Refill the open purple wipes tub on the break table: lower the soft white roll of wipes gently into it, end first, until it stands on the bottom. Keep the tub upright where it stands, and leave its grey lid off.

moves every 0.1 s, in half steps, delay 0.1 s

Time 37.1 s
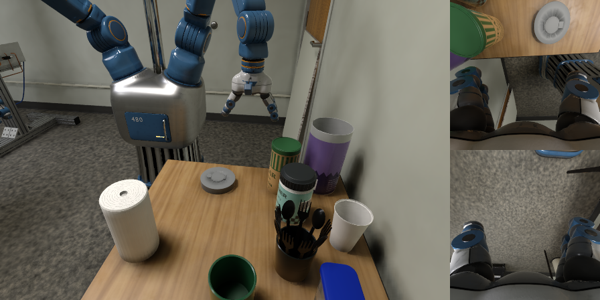C532 R335568398500600500599500485115t500428616i515570617m485570617e345478466 L518573413500600500401500515115t500572616i515429617m485429617e496464464

hold
L491498492500504500500
L479496479502512499500
L459492459500526497500
L440488441500538497500
L431486433502548496500
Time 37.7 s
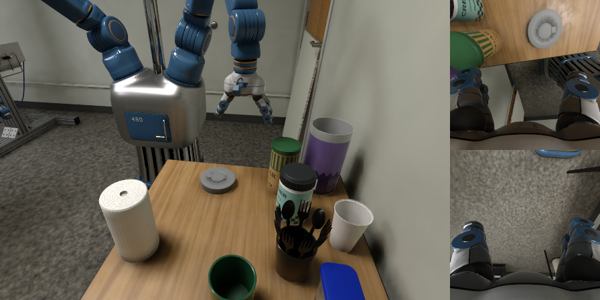C532 R335568398500600500599500485115t500428616i515570617m485570617e345478466 L511572407501600500404501529115t500572616i515429617m485429617e493465462

L428486430503556495500
L431486430502560493500
L433486433500560494500
L437488438502560496500
L439488439503558495500
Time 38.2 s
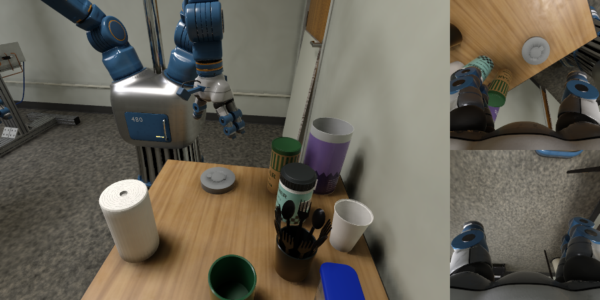C532 R335568398500600500599500485115t500428616i515570617m485570617e345478466 L492568387507600500434505575115t500572616i515429617m485429617e485469452

L439488439502558493500
L439488439500560494500
L440488441502560496500
L440488441502558496500
L439490439502558496500
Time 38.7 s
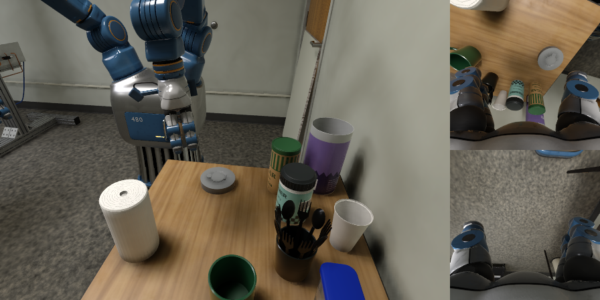C532 R335568398500600500599500485115t500428616i515570617m485570617e345478466 L475565371512599497486504599115t500572616i515429617m485429617e477476442

L435494438500560494500
L432498435500560494500
L429502429502558493500
L432514432502554496500
L439528439500546497500
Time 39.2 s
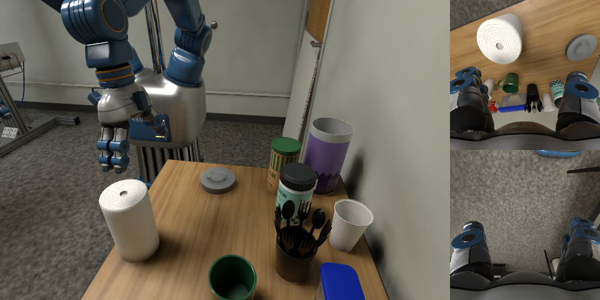C532 R335568398500600500599500485115t500428616i515570617m485570617e345478466 L455564352514599492542501591115t500572616i515429617m485429617e467489431

L459534459500534497500
L479534479500522497500
L493524492499512498500
L499510498
hold
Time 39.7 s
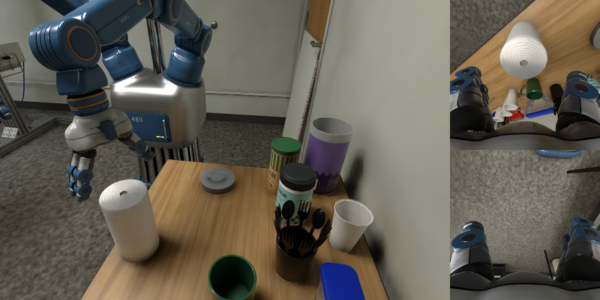C532 R335568398500600500599500485115t500428616i515570617m485570617e345478466 L448572344514598490563499578115t500572616i515429617m485429617e460505423

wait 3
L501498502
hold
hold
L503518500
L504540502
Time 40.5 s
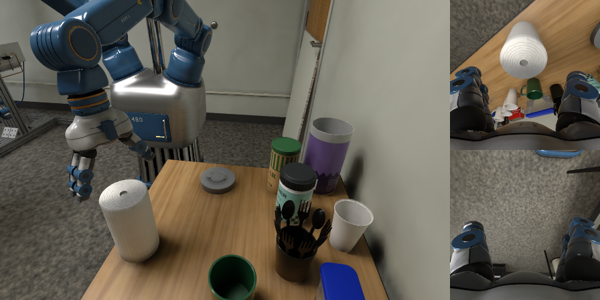C532 R335568398500600500599500485115t500428616i515570617m485570617e345478466 L448572344514598489563500578115t500572616i515429617m485429617e460504423

L504556502
L501562502
L500556500
L500540500
L500520500
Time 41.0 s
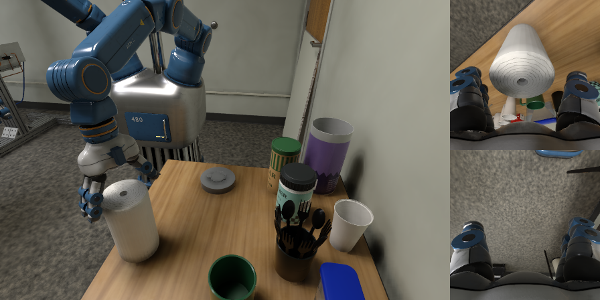C532 R335568398500600500599500485115t500428616i515570617m485570617e345478466 L448587344514598489563500578115t500572616i515429617m485429617e460510421

hold
hold
hold
Lt500495500i500506500m500506500
Lt500489500i500511500m500511500
Lt500488500i500512500m500512500
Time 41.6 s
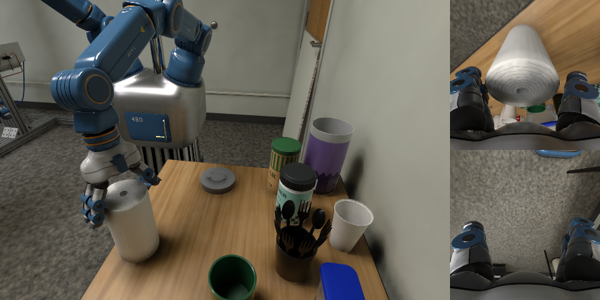C532 R335568398500600500599500485115t500428616i515570617m485570617e345478466 L448589344514598489563500578115t500571616i515430618m485430618e460511421

Lt500489499i500510499m500510499
L501500502t500490499i500510499m500510499
Lt500489500i500511500m500511500
Lt500488500i500512500m500512500
Lt500488500i500512500m500512500
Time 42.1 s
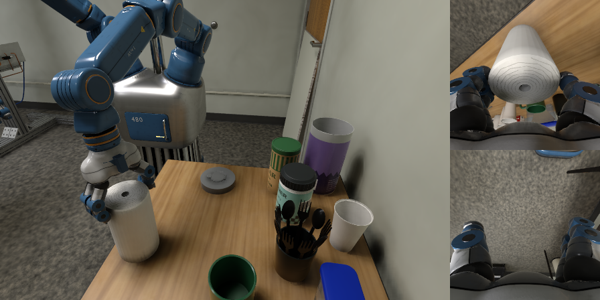C532 R335568398500600500599500485115t500428616i515570617m485570617e345478466 L448589344514598489563500578086t500555616i515447617m485447617e460511421

Lt500488500i500512500m500512500
Lt500501500i500512500m500512500
Li500512500m500512500
Lt500500499i500500499m500509500
Lt500489499i500504499m500503499
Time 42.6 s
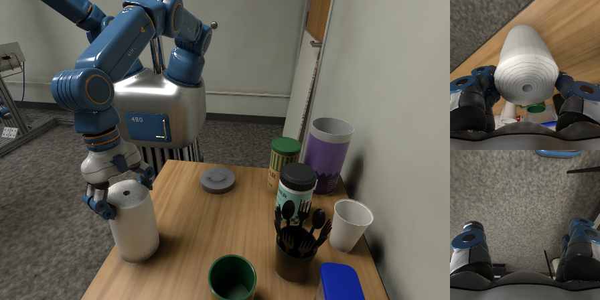C532 R335568398500600500599500485115t500428616i515570617m485570617e345478466 L448589344514598489563500578071t500551616i515457618m485458618e460511421

L498496501t500480498i500509498m500507498
L498492501t500475496i500515497m500512496
L501484502t500478495i500516497m500514496
L501470502t500480494i500517496m500516496
R500498503 L501452502t500483495i501517496m499515497
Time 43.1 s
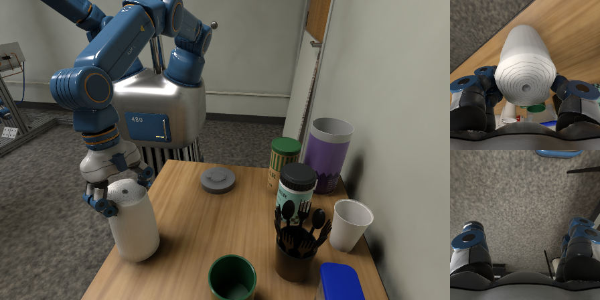C532 R335568398500600500599500485115t500428616i515570617m485570617e345478466 L448588344514598489563500578053t500538615i515461617m486464616e460511421

L501432502t500484495i501516496m499515497
L503418503t500485495i501515496m499514496
L508406506i501515496
L515400508t500488496i501513496m499511496
L523396511t500490497i501511497m499509497
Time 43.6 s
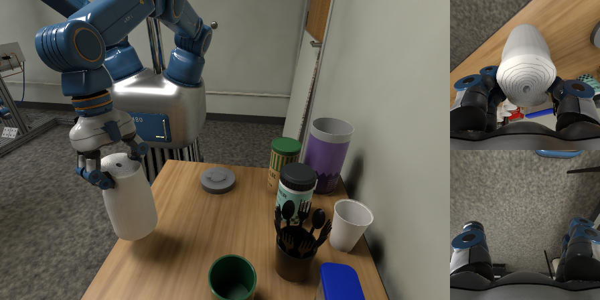C532 R335568398500600500599500485115t500428616i515570617m485570617e345478466 L449570345514598489563500578040t500532614i515468617m486470616e461502424

L533400516t500492498i501509497m499508498
L543406521t500493499i501507498m499506499
L552416526t500494499i501506498m499505499
L563424530t500495499i500506499m499505499
L573434534t500495499i500505499m499504499
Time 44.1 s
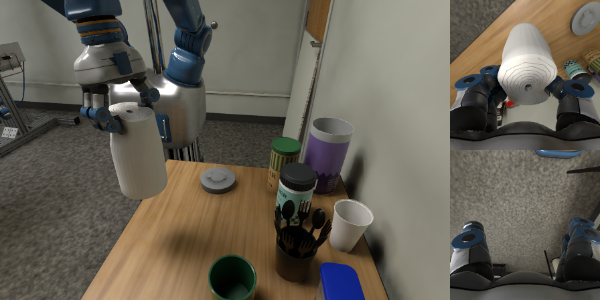C532 R335568398500600500599500485115t500428616i515570617m485570617e345478466 L459544349513598489563500578043t500534616i515467617m486469617e468489431

L581446538t500495499
L587456541t500496499i500505499m499504499
L589466541m499504499
L591474543
L592482544i500506498
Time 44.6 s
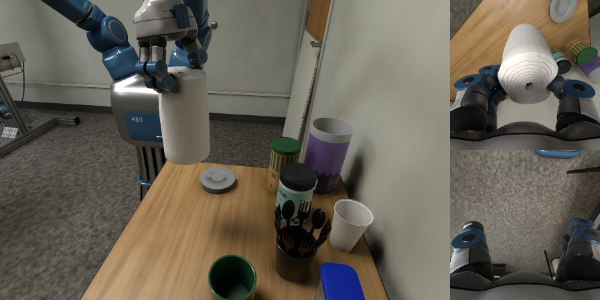C532 R335568398500600500599500485115t500428616i515570617m485570617e345478466 L482531359514598489563500578048t500536616i515465618m486468618e481476442

L595486544
L596490546t500493498i500507498m499505498
L596494546t500492498i500508498m499506498
L595496544
L595494544t500491498m499507498
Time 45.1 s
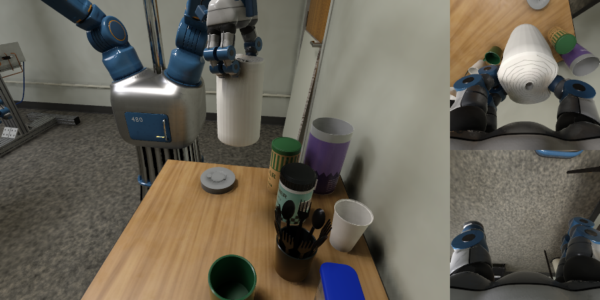C532 R335568398500600500599500485115t500428616i515570617m485570617e345478466 L509529371514598489563500578048t500537616i515465618m486468618e494470454

L595494544
L596496546
L596498546t500492498m499506498
L595496544t500493498
L595496544t500494498i500507498
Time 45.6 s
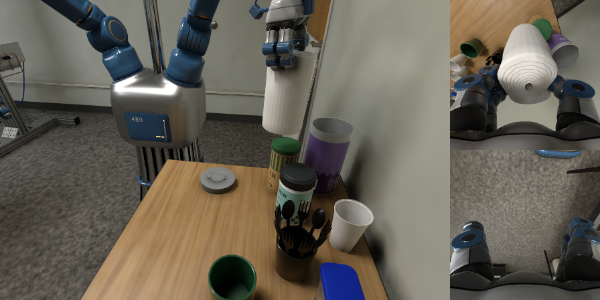C532 R335568398500600500599500485115t500428616i515570617m485570617e345478466 L536529383513598489563500578047t500536616i515465618m485468618e502469462

L595496544m499505499
L591496543
L583496539
L572496533t500492498i500508498m500506498
L558496526
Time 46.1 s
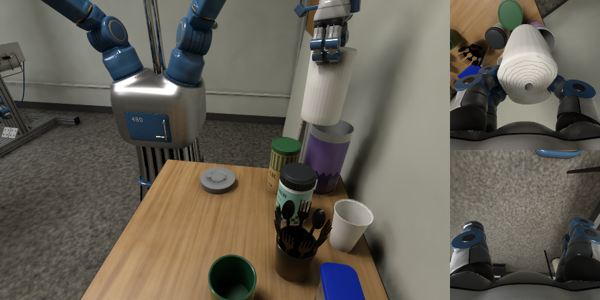C532 R335568398500600500599500485115t500428616i515570617m485570617e345478466 L562528395513599489563500578048t500536616i515465618m485467618e510472464

L543496521
L529496515
L516496510
L507496505
hold
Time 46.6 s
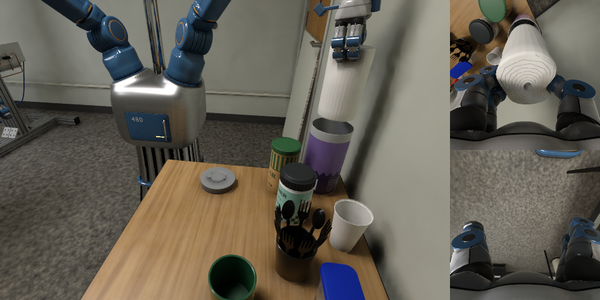C532 R335568398500600500599500485115t500428616i515570617m485570617e345478466 L573528400513598489563500578047t500536616i515465618m486468618e514475463

hold
Li500507498
hold
hold
L498496504
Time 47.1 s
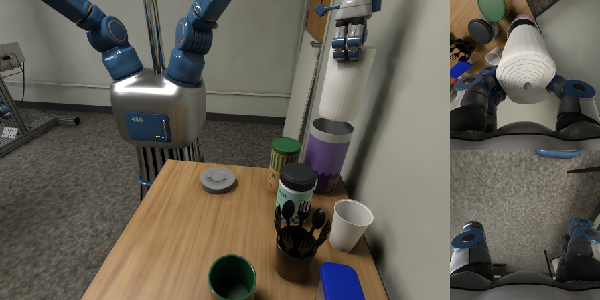C532 R335568398500600500599500485115t500428616i515570617m485570617e345478466 L573528400514598489563500578047t500536616i515465618m486468618e514475463

hold
hold
hold
L497500500
L496504498
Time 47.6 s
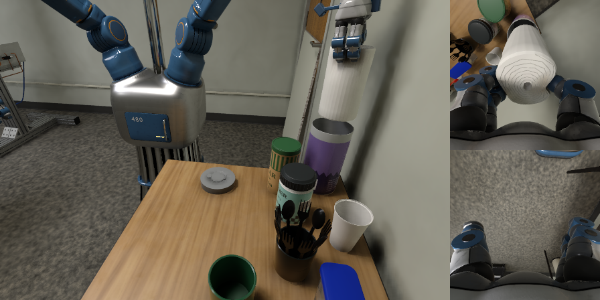C532 R335568398500600500599500485115t500428616i515570617m485570617e345478466 L573528400514598489563500578047t500536616i515465618m486468618e514474464

L496510495
L496514495
L496516498
L497518500
L497520500
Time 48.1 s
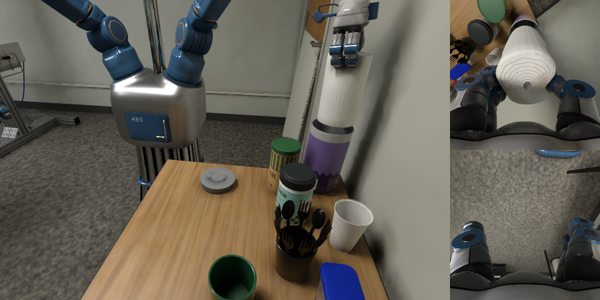C532 R335568398500600500599500485115t500428616i515570617m485570617e345478466 L572533399514599489563500578047t500536616i515465618m486468618e514475463

L498526501
L500532503
L500540503498500501500
L500550503
L501560502497500503500
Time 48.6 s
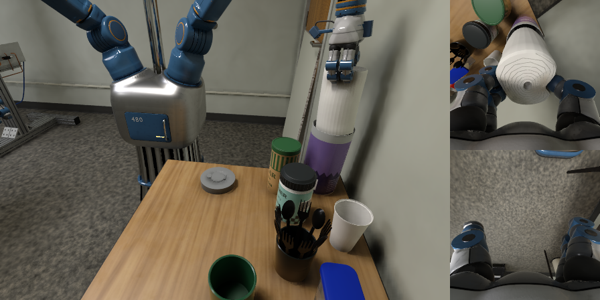C532 R335568398500600500599500485115t500428616i515570617m485570617e345478466 L572541399513598489563501578047t500536616i515466618m486468618e514476463

L501564502
L500564503497500503500
L500564503497500503500
L501562502495500504500
L501554502
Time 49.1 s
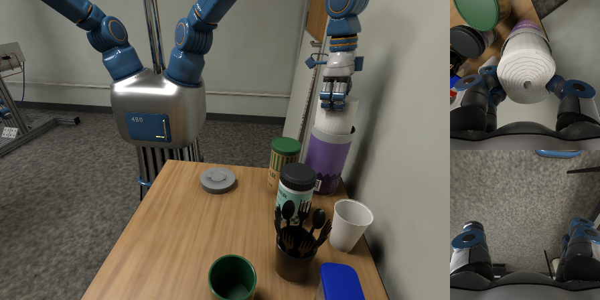C532 R335568398500600500599500485115t500428616i515570617m485570617e345478466 L572560399511599487562504578047t500536616i515466618m486468618e518480460

L500542503497500500500
L498526501
L500510503
L500500503
hold
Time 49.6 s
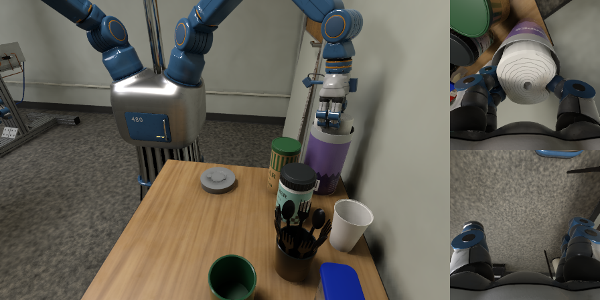C532 R335568398500600500599500485115t500428616i515570617m485570617e345478466 L572571399510598485562506578047t500536616i515466618m486468618e520483459

L498496501
hold
hold
L500492500t500500501i501499500m499498500
L500484500t500515501i501485501m499483501
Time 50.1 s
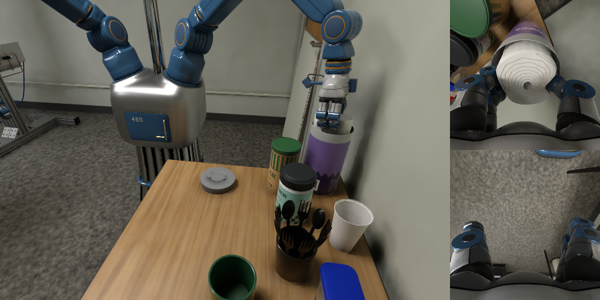C532 R335568398500600500599500485115t500428616i515570617m485570617e345478466 L572571399510598485562506578047t500536616i514466618m486468618e520483459

L500478503t500524500i501475500m499474500
L500472503t500523498i500476498m499475498
L498460501t500520496i500479496m499480497
L498452501t500509498i500491498m500491498
L495446504t500502499i500497499m500497499
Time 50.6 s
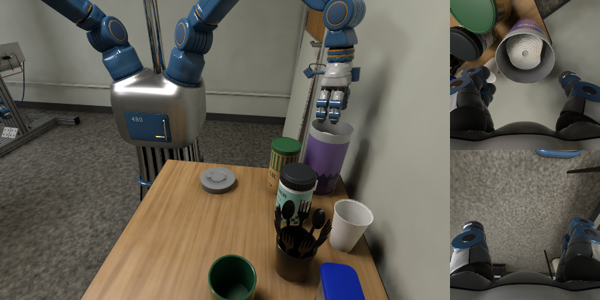C532 R335568398500600500599500485115t500428616i515570617m485570617e345478466 L572563399510598485562506578100t500562616i515439617m485440618e519481460

L488446511i500501500
L477452520
L466458528
L457466533
L452472537
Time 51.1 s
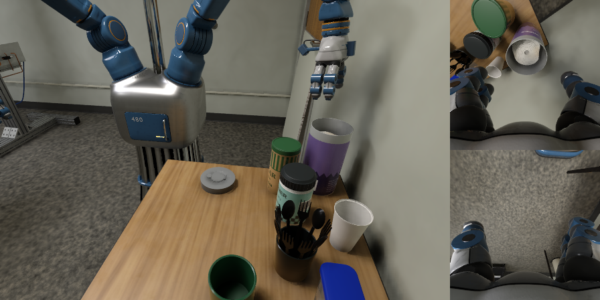C532 R335568398500600500599500485115t500428616i515570617m485570617e345478466 L566550404510598484562506578101t500563615i515439617m485439617e514473467

L461480532
L474488522
L487494509
hold
hold
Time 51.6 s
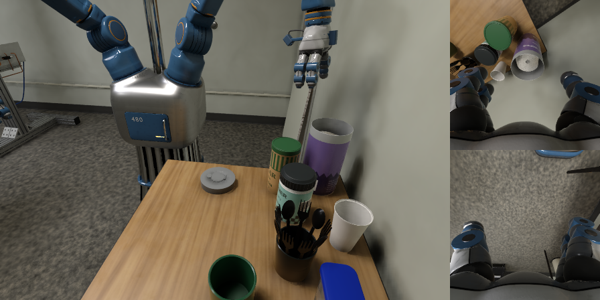C532 R335568398500600500599500485115t500428616i515570617m485570617e345478466 L558546410510598485562506578101t500562615i515439617m485439617e509466476

L501500502
hold
hold
hold
hold
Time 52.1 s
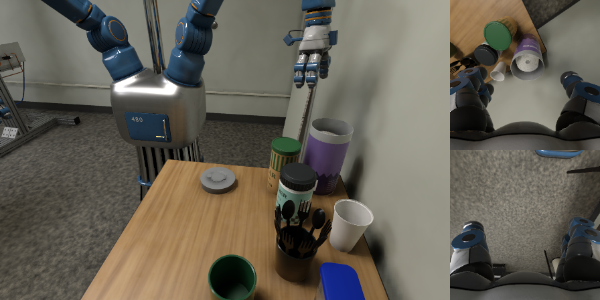C532 R335568398500600500599500485115t500428616i515570617m485570617e345478466 L558546410510598485562506578101t500562615i515439617m485439617e509466476

hold
hold
hold
hold
hold
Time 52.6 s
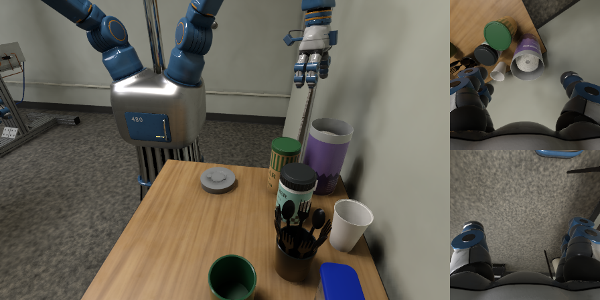C532 R335568398500600500599500485115t500428616i515570617m485570617e345478466 L558546410510598485562506578101t500562615i515439617m485439617e509466476

done
